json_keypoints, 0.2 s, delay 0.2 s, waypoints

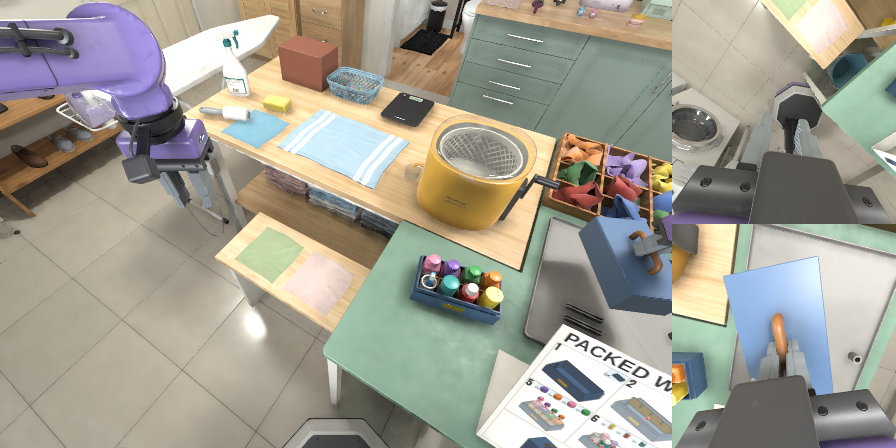R 481 -663 197, 24 -4 -97, -15 -99 0, 11. L 451 220 393, 0 0 -100, 0 -100 0, 31. Base. Head 0 52. Camera 126 0 739, 62 0 -79, 0 -100 0
{"right": {"points": [452.1, -657.8, 313.5, 483.5, -647.1, 197.1, 478.9, -678.1, 197.2]}, "left": {"points": [451.0, 219.6, 513.0, 451.3, 194.1, 393.0, 451.2, 244.9, 393.0]}, "base": [0.0, 0.0, 0.000], "head": [0.000, 0.908]}

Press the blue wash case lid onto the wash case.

{"right": {"points": [451.9, -639.7, 320.7, 481.6, -630.8, 204.3, 481.1, -651.0, 204.4]}, "left": {"points": [450.5, 219.8, 512.8, 451.2, 194.3, 392.8, 450.6, 245.1, 392.8]}, "head": [0.002, 0.908]}
